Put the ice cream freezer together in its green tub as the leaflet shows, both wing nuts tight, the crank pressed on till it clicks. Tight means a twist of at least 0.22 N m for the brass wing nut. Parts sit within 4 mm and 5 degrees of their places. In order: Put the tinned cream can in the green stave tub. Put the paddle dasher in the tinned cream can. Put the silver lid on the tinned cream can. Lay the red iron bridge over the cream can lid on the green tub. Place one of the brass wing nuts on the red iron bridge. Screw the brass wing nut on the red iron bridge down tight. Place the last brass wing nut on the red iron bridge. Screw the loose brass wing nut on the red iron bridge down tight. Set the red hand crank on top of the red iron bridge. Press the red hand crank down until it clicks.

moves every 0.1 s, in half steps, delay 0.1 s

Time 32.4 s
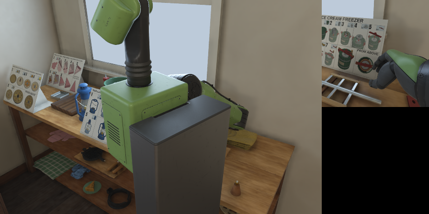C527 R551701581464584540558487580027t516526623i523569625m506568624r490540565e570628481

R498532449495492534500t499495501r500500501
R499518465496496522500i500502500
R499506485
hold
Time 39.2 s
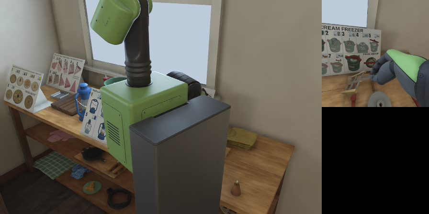C527 R514672580485593535590498544001t516537624i523551624m507557626r490543556e546640491

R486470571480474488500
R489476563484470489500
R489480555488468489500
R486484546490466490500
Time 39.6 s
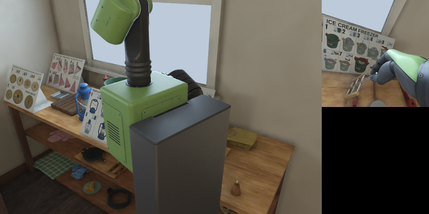C527 R511667594488598518580499560002t516537624i523551624m507557626r490543556e531635503

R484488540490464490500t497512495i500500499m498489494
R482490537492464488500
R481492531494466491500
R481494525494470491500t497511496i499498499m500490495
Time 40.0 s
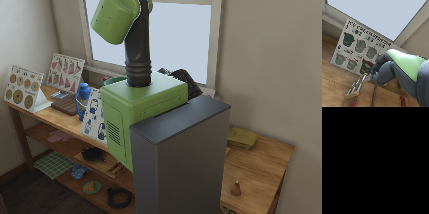C527 R507665602493599507562499578001t516538624i523551624m505557625r490543556e523629509

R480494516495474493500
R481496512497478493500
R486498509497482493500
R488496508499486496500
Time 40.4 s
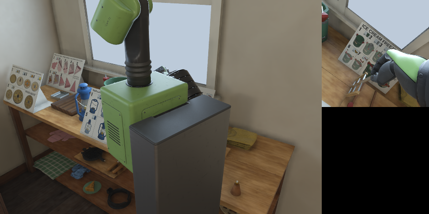C527 R504665605498600503547499588001t516537624i523550623m506556625r490543556e519626512

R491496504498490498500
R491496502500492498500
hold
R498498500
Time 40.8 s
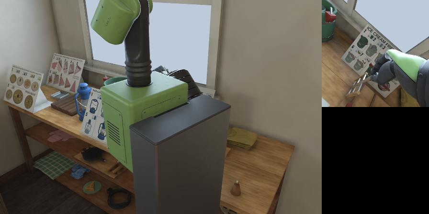C527 R502664606500600502540498592001t516537624i523550623m506556625r490543556e517625512

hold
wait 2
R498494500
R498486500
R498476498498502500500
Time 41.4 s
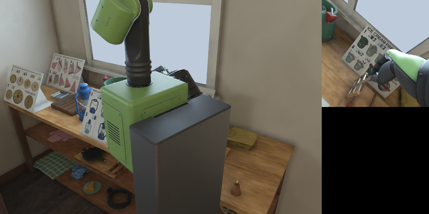C527 R502664606500600502540498592001t516537624i523550623m506556625r490543556e517625512

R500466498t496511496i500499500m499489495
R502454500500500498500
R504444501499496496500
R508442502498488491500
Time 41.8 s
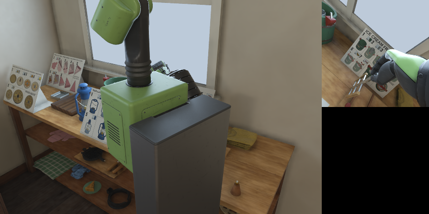C527 R502657606501600501540498591001t515537624i523550623m506556625r490543556e517623514

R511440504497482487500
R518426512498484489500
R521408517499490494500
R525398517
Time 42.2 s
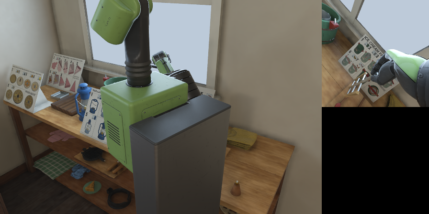C527 R506643608508600500531497595001t515537624i523550623m506556626r490543556e517618516

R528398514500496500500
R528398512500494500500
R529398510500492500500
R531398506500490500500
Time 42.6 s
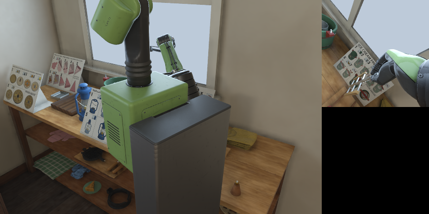C527 R511622612509600500527497596001t515537624i523550623m506556626r490543556e517606521

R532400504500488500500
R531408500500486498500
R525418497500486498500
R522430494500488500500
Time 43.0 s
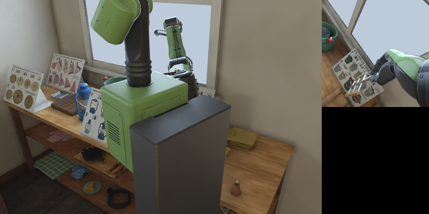C527 R518602613509600501518497598001t515537624i523550623m506556626r490543556e518592525

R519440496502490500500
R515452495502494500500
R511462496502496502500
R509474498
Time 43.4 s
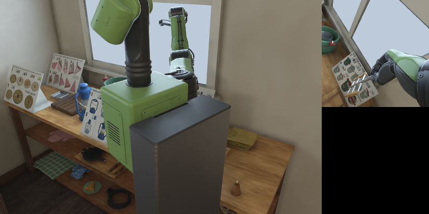C527 R522591612508600503511497599001t515537624i523550623m506556626r490543556e519583525

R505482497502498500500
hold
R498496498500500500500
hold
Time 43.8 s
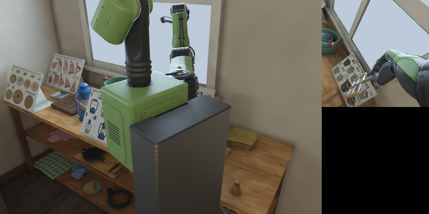C527 R523588612507600503510496599001t515537624i523550623m506556626r490543556e519581525

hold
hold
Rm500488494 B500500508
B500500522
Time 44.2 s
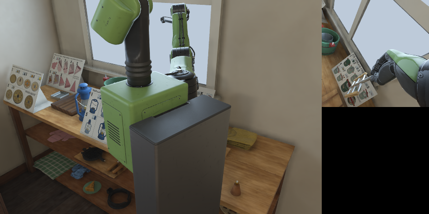C527 R522588612507600503510496599001t515537624i523550623m506556626r490543556e519580525

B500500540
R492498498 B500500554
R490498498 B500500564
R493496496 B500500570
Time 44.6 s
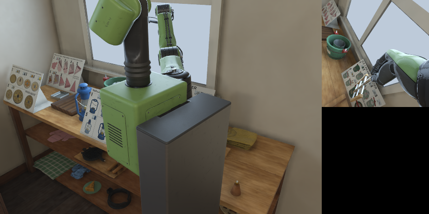C527 R496588614507600504498496600002t514536624i523550623m507556626r490543556e507580527

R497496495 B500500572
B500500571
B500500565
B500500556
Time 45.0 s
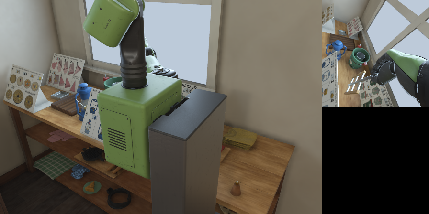C527 R450588610506600505477496597002t514536624i523550623m507556626r490543556e479581527

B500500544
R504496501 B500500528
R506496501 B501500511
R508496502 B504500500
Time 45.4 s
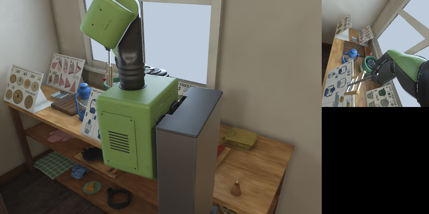C527 R427588604505600506466496594002t514536624i523550623m507556626r490543556e462581525

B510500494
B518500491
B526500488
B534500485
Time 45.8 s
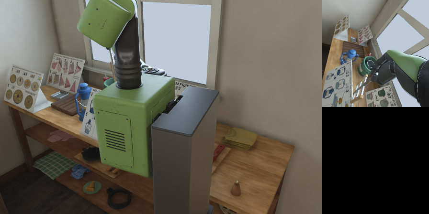C527 R427587607505600506468496595002t514536624i523550623m507556626r490543556e460580527

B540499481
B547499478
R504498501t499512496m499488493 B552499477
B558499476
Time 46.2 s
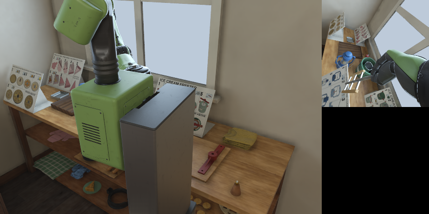C527 R422588618505600506473496596002t514536624i523550623m507556626r490543556e452580535

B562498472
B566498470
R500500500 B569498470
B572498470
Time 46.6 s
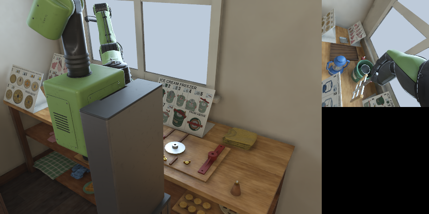C527 R417588635506600505481496598002t514536624i523550623m507556625r490543556e440580549

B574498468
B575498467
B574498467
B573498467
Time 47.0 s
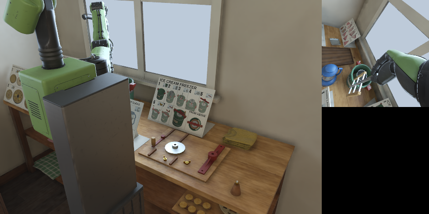C527 R411588655507600504491496599002t515536624i523550623m507556625r490543556e427580567

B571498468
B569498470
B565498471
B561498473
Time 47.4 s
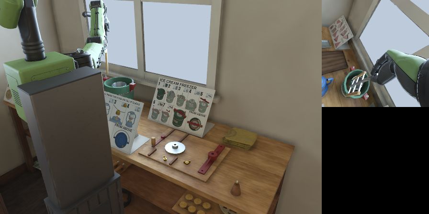C527 R409588675507600504500496600002t515536624i523550623m507556625r490543556e416580586

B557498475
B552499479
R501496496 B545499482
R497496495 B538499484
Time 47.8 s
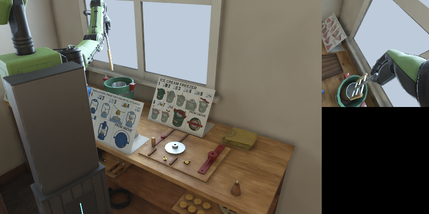C527 R408588691507600503507496600002t515536624i523550623m507556625r490543556e408580602

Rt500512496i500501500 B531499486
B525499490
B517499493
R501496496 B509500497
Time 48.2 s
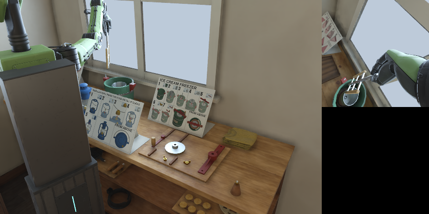C527 R408588699507600503511496599002t515536624i523551623m507556625r490543556e404580611

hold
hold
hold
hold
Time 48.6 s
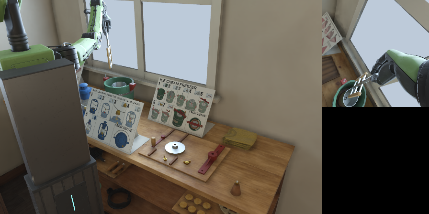C527 R407588700507600503511496599002t516536624i523551623m507556625r490543556e403580613

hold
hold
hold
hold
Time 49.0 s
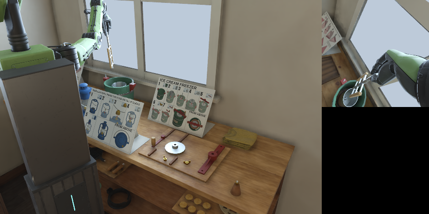C527 R407588700507600503511496599003t516536624i523551623m507556625r490543556e403580613

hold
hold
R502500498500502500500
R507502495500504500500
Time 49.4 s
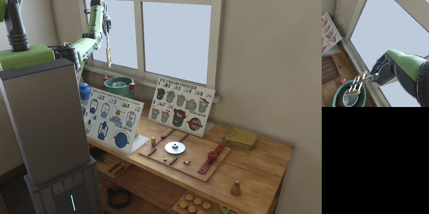C527 R408588700507600503511496599003t516536624i523551623m507556625r490543556e404580613

R512508492498508500500
R516514493498510502500
R522520492500514500500
R528524491500520500500
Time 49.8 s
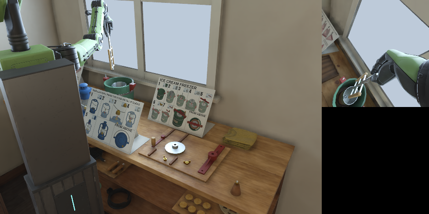C527 R410590699507600501517497598003t516536624i523551623m507556625r490543556e405582613

R533532488500524500500
R535538489500526500500
R529536490500522500500
R520530492500516500500
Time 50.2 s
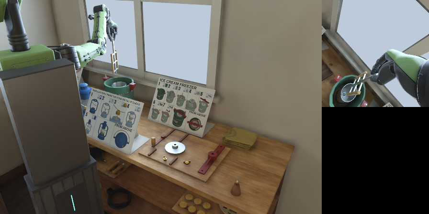C527 R417598697507600501534497594003t516536624i523551623m507556625r490543556e409589612

R513520495500512500500
R507514495500508500500
R503508495
R503502496500502500500
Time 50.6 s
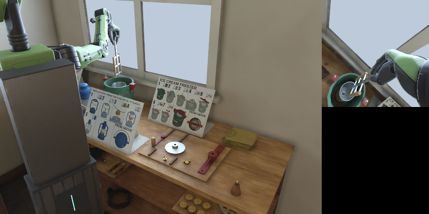C527 R420603697507600500541497591003t516536624i523551623m507556625r490543556e411592611

Rt498512496i500499500
R500498498
hold
hold
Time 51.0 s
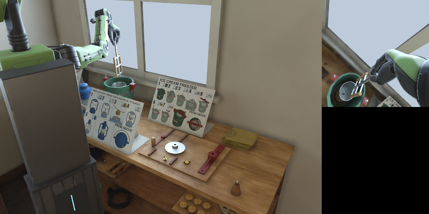C527 R420603697507600500542497591002t516536624i523551624m507556625r490543556e412593611

hold
R498498498
R497498495
hold
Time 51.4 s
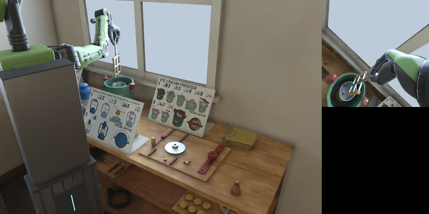C527 R420603697507600500542497591002t516536624i523551624m507556625r490543556e412593611

hold
R498498498500500500500
hold
hold
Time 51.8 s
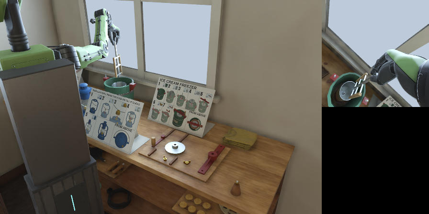C527 R420603696507600500542497591002t516536624i523551624m507556625r490543556e412593611

R500498498
R503498496500502500500
R505500497502506502500
R505502497502508502500
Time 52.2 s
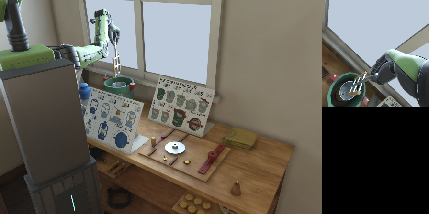C527 R420603696507600500543498590002t516536624i523551624m507556625r490543556e412593611

R500510498502508502500
R498518500502508502500
R496530501500510502500
R498540500500512502500
